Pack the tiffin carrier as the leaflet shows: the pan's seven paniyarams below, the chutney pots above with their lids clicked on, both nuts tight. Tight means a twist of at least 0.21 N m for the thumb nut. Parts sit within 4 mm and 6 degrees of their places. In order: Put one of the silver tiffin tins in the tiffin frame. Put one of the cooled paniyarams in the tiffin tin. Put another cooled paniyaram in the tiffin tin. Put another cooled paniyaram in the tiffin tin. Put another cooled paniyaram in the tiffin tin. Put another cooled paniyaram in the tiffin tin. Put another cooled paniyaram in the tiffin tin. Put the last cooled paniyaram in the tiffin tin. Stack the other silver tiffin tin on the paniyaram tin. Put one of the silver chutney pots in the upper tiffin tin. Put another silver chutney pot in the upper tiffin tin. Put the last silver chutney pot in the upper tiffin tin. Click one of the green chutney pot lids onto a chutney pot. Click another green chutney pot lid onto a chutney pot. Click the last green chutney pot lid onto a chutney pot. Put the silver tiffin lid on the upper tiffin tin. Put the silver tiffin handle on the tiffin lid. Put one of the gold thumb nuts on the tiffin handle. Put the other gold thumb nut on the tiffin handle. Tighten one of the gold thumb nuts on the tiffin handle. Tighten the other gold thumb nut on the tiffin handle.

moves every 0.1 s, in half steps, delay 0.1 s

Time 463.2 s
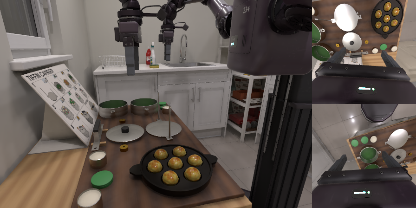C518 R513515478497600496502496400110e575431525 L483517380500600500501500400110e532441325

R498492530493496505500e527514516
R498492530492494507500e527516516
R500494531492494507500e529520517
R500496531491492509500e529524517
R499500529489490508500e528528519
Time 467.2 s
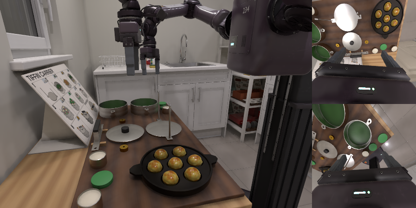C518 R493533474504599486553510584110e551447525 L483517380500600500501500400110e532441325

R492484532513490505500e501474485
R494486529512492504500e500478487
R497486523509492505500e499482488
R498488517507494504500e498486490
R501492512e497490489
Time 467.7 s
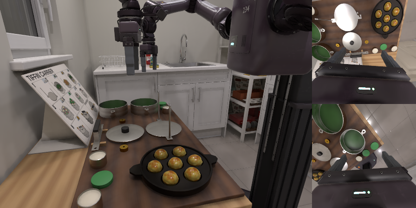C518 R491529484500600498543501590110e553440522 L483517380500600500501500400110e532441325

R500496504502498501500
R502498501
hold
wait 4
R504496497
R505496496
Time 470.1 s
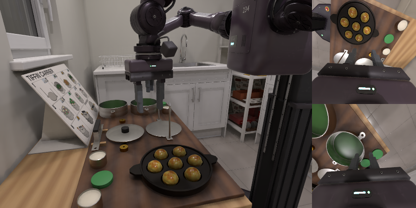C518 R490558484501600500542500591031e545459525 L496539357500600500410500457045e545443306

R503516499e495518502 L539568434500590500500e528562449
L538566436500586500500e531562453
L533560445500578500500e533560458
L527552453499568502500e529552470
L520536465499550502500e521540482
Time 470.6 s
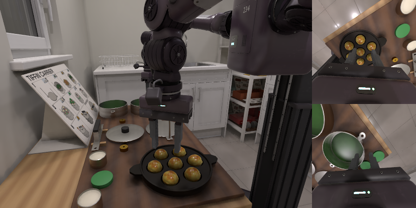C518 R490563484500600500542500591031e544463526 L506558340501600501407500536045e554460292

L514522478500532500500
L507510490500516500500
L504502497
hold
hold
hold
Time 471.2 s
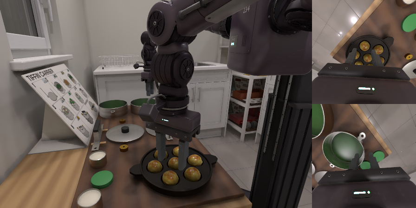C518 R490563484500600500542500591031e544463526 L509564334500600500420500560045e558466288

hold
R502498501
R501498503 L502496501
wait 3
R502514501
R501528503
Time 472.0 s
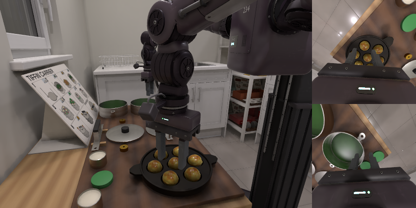C518 R490563484500600500542500591031e544463526 L509564335500600500420500560045e559466288

R501540503
R502544501
R502536501e490528497
R502522501500500500470e494528499
R504510502e495516497
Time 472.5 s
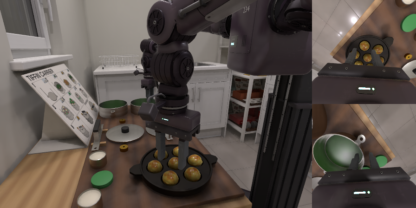C518 R490573484500600500542500591031e542468525 L509564335500600500420500560045e558466288

Re498502499
hold
hold
hold
hold
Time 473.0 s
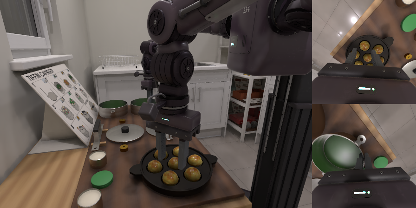C518 R490574484500600500542500591005e542470525 L509564335500600500420500560045e559466288

hold
R502496501
R502482501
R500460500
R501432498 L504498500
R502410496
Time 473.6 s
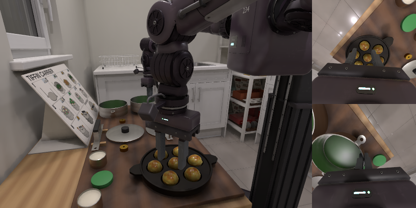C518 R490568484500600501542499591004e543468525 L509564335500600500420500560045e559466288

R505394496
R506388488e513450497
R512398468e504438484
R520414443e496434473
R532438417e486436461
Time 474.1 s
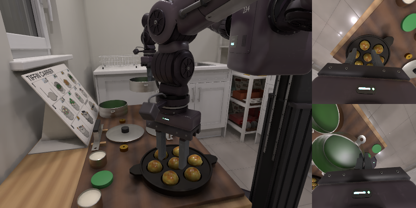C518 R492541479500600500542500591004e547457526 L509564335500600500420500560045e559466288

R536458399e477446454
R540474392e468464452
R541482391e464472448
R541484391e466462435
R540484392e467464429
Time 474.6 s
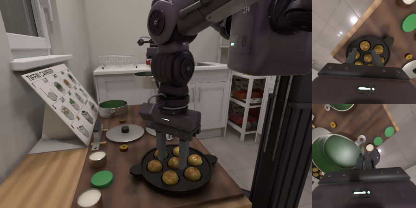C518 R502532451500600501542499591004e541443513 L509564334500600500420500560045e559466288

R539484394e466476431
R538486400e468486436
R530496421e471496442
R522510444e476504456
R514522469e482510475
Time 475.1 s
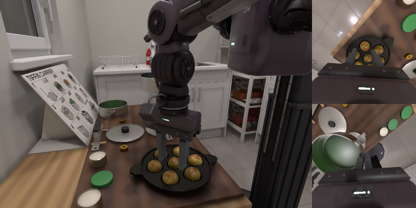C518 R511530425500600501542499591004e532437494 L509564334500600500420500560045e559466288

R506526488497500501500
R504516497
hold
hold
hold
hold
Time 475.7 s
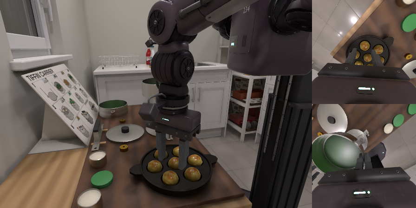C518 R512534422500600500542499591004e529439491 L509564334500600500420500560045e559466288

R501498503
R500498504
hold
hold
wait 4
R508502515497498501500 L501512503
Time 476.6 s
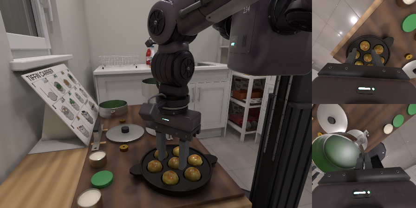C518 R512534423500600501542499591004e529439491 L509564334500600500420500560045e559466288

R513508527 L498528504
R513516527 L498540504e480524508
R509522518499500502500 L500544504e485532503
R505534507 L502536501e489528503
R504542502 L502522501e491520504
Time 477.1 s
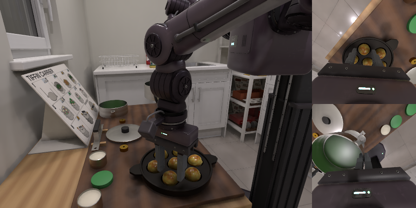C518 R514539428499600500541501591004e530441495 L508573335501600500420500560045e556470289

R504536502 L502510501
R504524502
R504520502
R502518501
R502518501
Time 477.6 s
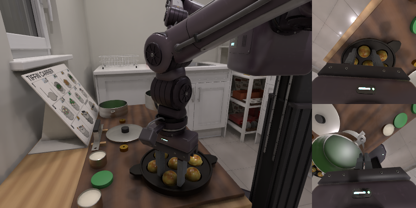C518 R514548428499600500541500591004e527446494 L508575335500600500420500560045e556473289

R502516501
R501508503
hold
R502498501
hold
hold
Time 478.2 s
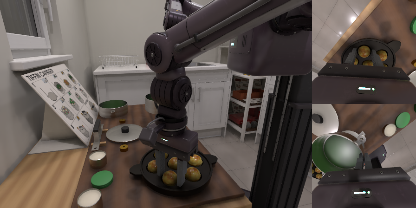C518 R514551428499600500541500591004e526448493 L508575335500600500420500560045e556473289

hold
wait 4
R504514502
R504530502
R501544503e486522488
R501554503e484526487
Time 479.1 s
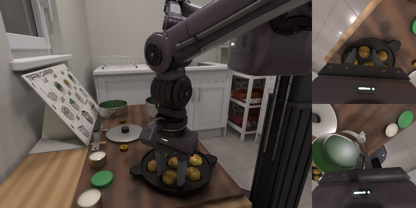C518 R514556427500600500541500591004e524450493 L508575335500600500420500560045e556473289

R502556501e483532485
R502554501
R502542501
R504530502
R504518502
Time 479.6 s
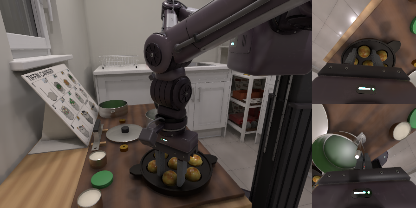C518 R514570427500600500541500591004e520458489 L508575335500600500420500560045e556473289

R501510503500500500516 L502498501499500502497
L502498501500500500508
hold
L501498503500500500497
hold
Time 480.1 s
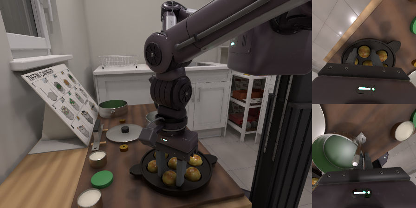C518 R514572428500600500541500591014e520459488 L508575335500600500420500560042e556473289

hold
hold
hold
L502498501500500500497
hold
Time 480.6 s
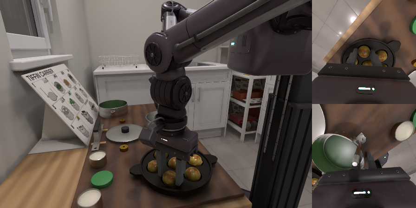C518 R514572428500600500541500591020e520459488 L508575335500600500420500560039e556473289

R502496501 L502496501
R502482501 L501480503497500501497
R502466501 L502462505
R504458502 L499440515500500500500
R503460504 L496428529500500500497
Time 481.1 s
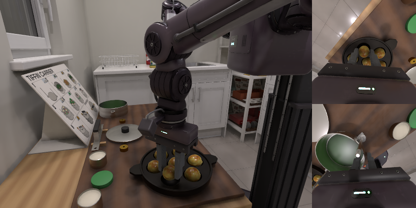C518 R514567427500600500541500591020e520457489 L508570335500600499420500560035e556472288

R500464513 L489436555500500500500
R501472525498500499510e517478524 L482452578
R498482535 L476474598498500499497e419472561
R498492539 L474492611500500500500e412466578
R498498544 L474500615e417474586
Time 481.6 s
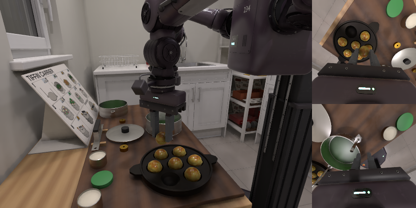C518 R514560433500600499541501591020e525452495 L503557355500600499420500560032e545465296

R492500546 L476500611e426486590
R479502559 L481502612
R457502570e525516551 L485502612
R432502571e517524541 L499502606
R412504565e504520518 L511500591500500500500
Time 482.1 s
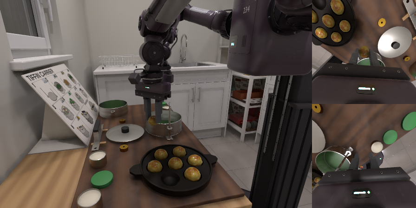C518 R506560449500600499541501591030e531453507 L497558386500600500420500560031e526461321

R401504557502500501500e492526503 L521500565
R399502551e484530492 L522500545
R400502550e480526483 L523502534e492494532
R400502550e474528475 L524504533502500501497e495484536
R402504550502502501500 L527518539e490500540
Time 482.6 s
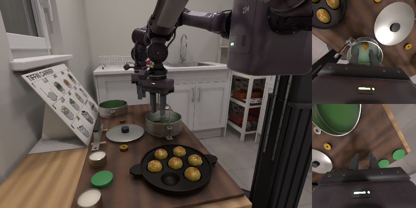C518 R478562464500600499541500591030e530459509 L502559402500600499420500560030e520461335

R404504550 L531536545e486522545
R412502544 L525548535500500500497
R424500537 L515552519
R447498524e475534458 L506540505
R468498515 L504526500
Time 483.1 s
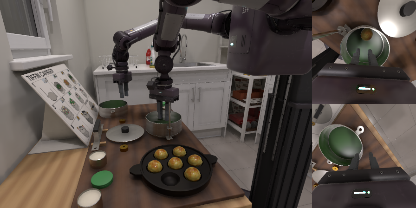C518 R454563477501600500542500591030e522465498 L507570411500600499420501560024e517466346

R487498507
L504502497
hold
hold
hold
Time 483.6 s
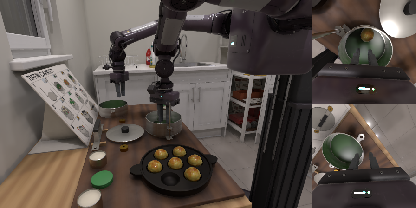C518 R450563478500600500542500591030e520468495 L507573411500600500420500560024e516468346

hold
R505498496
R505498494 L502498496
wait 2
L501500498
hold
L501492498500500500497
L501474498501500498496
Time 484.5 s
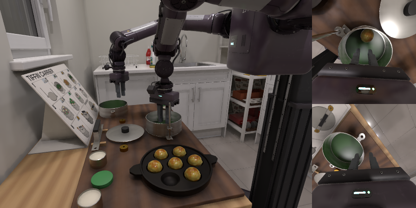C518 R451563477500600500542500591030e520468495 L507573410500600500420500560024e516468346

L491468495497504496508
L478478491493510492500
L465492489490514488500
L456500484487516486497
L462506487489516487500
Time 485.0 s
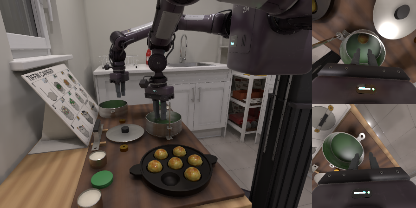C518 R451563477500600500542500591030e520468495 L502568409506600495424507565022e516465349

L473508491493512492500
L486508493496506495500
L496502495498502499497
hold
L503500499500500500497
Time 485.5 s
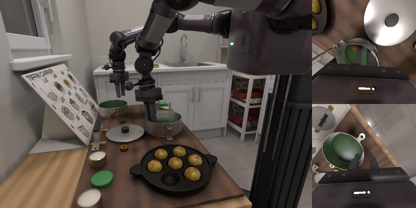C518 R451563477500600500542500591030e520468495 L495569407512598488431518571014e516466356

L503500499
L502500496500500500497
L502498496
hold
L503498499
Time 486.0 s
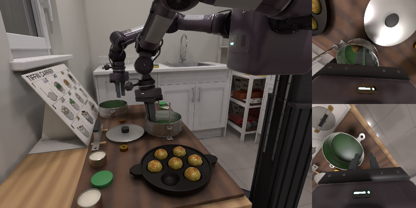C518 R451563477500600500542500591030e520468495 L495570407513598488431518571007e516466356

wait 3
L504500497
hold
L504500497
hold
hold
L505504494
L510508489
L511504488
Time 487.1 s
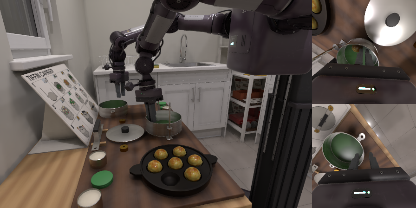C518 R451563477500600500542500591030e520468495 L496570407513598488431518571007e516466356

L511500488
L512500486
L513500484
L514500482
L511498483
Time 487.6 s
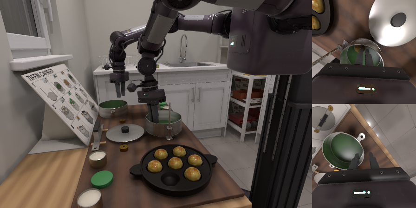C518 R451563477500600500542500591030e520468495 L498570404512598488431517571007e516466353

L508486488e503486495
L505474496499500502536
L503472499499494506500
L504478500497490510500
L507488499495484518500
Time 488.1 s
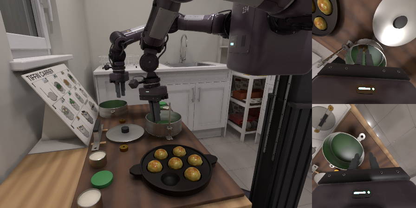C518 R451563477500600500542500591030e520468495 L500566402511599487430516569007e517462350

L509492500492478525500e502486517
L510494498490474528500e505474530
L509496500488474528500e504480540
L509496500490480520500e504484540
L508496497493486514500e507482535
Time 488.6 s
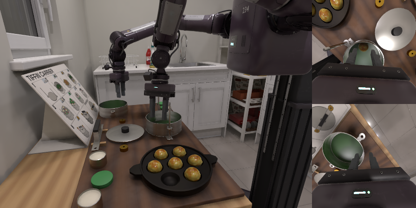C518 R451563477500600500542500591030e520468495 L501564402492598479415504552043e518458355

hold
L504500497499498502500
hold
hold
L500512496
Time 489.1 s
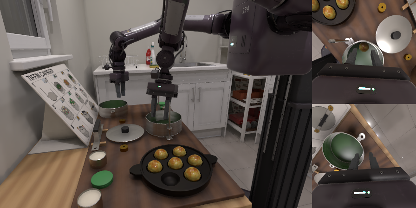C518 R451563477500600500542500591030e520468495 L502564402487596475411500546043e519455359

L498528490
L499536488
L497536489
L497530492
L500522491
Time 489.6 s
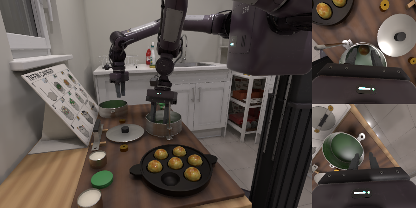C518 R451563477500600500542500591030e520468495 L501571401488596475411500546043e517460360

L501512494
hold
hold
L503498499500500500497
L501498498500500500508e501496503
Le501496503
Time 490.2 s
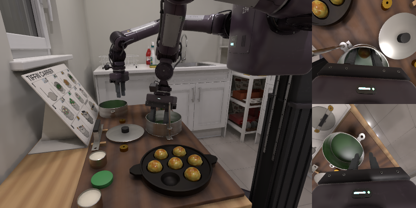C518 R451563477500600500542500591030e520468495 L501575400488596475412501547043e517462360

L503498499500500500497
hold
hold
L502500496500500500508
L502500496500500500497
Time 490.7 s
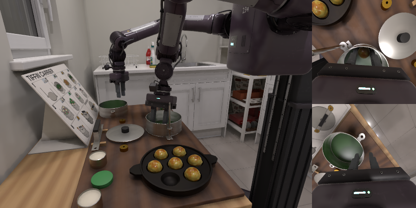C518 R451563477500600500542500591030e520468495 L501574400488596475412501547038e517461360

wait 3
L503500499500500500497
hold
hold
L503500499502500501497
hold
hold
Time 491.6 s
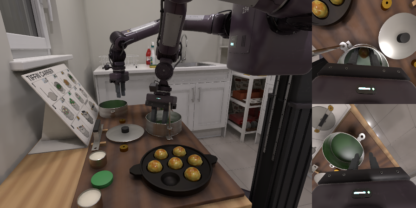C518 R451563477500600500542500591030e520468495 L501574400487596475412500547033e517461360

L507492508
L514486521500500500497
L520490535500500500496
L525496542500500500508
L522502536500500500508
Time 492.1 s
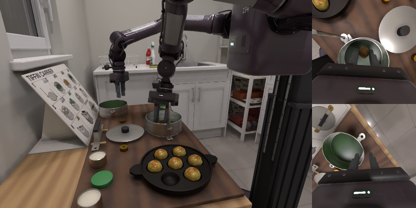C518 R451563477500600500542500591030e520468495 L504573406488596476411500546031e517461363

L518506527
L509504514
L504500502
hold
hold
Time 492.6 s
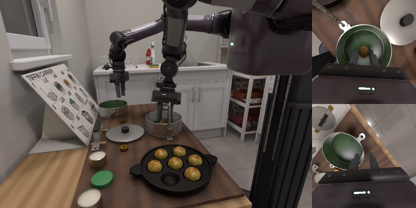C518 R451563477500600500542500591030e520468495 L507574411488596476412500547031e518463369

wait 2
L503502499
L503504499
hold
L501500498
hold
